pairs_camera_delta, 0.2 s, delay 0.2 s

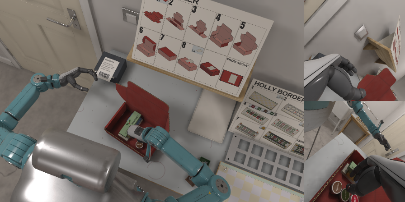R -61 160 1386, 4 34 94, -82 -52 22, 20, tips 15 30 125, 21 65 126, 4 64 126. L -267 -77 1385, 86 47 -20, -51 79 -34, 50, tips 15 -15 124, 21 -80 125, 4 -80 125. Base. Camera 2281, 0 -39 -92

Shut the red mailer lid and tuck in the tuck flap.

R: position x=-14 y=-25 z=+1 rotation rx=-2.7 ry=-1.6 rz=+0.7 grip=-10 thumb thumb_x=+0 thumb_y=+5 thumb_z=-1 index index_x=+0 index_y=-7 index_z=-1 middle middle_x=+0 middle_y=-6 middle_z=-1 | L: position x=+52 y=-42 z=+27 rotation rx=-1.5 ry=-0.5 rz=+1.5 grip=-9 thumb thumb_x=+1 thumb_y=-7 thumb_z=+0 index index_x=+0 index_y=+5 index_z=+0 middle middle_x=+0 middle_y=+4 middle_z=+0 | base forward=+0 left=+0 turn_left=+0.0
